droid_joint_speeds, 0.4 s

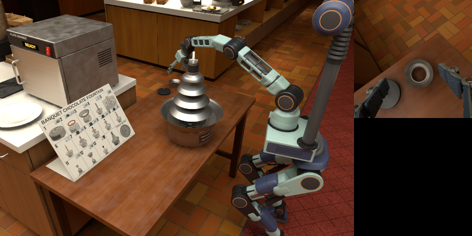R joints 18 57 -24 52 23 42 -3, 736 -397 137, 44 -31 -84, -58 -82 0, 102. Torso joints 186. Base. Camera 151 1313 923, 27 -80 -54, -95 -33 1

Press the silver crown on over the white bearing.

[0.12, 0.33, 0.05, -0.33, 0.02, -0.02, 0.01, 0.26, 0.000, 0.000, 0.000, 0.000]
